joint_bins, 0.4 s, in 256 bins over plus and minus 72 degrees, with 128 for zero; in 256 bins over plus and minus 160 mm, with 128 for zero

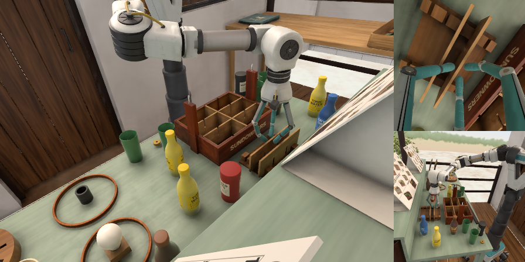R joints 57 50 -71 94 68 -84 -119, 583 -327 79, 0 0 -100, -94 34 0, 21, tips 0 -17 199, 14 9 199, -15 9 200. Torso joints 495. Base. Camera 697 -929 566, -44 67 -60, 87 48 -9

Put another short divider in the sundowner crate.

127 128 128 127 128 129 128 31 128 128 128 128 128 128 128 128 128 128 128 128 128
